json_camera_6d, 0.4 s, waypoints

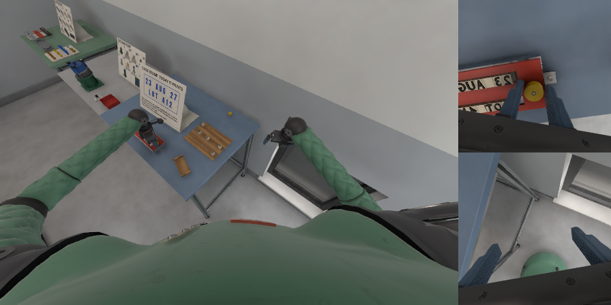R 255 -47 842, -11 28 96, 99 14 7, 110. L -439 -57 916, 0 53 85, 45 76 -47, 34. Base. Camera 799, 0 -53 -85
{"right": {"position": [0.255, -0.047, 0.842], "rotation": [0.111, -0.952, 0.287, 0.988, 0.137, 0.074], "gripper": 0.110}, "left": {"position": [-0.439, -0.057, 0.916], "rotation": [0.893, -0.384, 0.237, 0.451, 0.758, -0.471], "gripper": 0.034}, "base": [0.000, 0.000, 0.000]}

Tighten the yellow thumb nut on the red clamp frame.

{"right": {"position": [0.255, -0.047, 0.842], "rotation": [0.111, -0.951, 0.287, 0.988, 0.138, 0.075], "gripper": 0.110}, "left": {"position": [-0.439, -0.057, 0.917], "rotation": [0.888, -0.392, 0.239, 0.459, 0.757, -0.464], "gripper": 0.016}, "base": [0.000, 0.000, 0.000]}
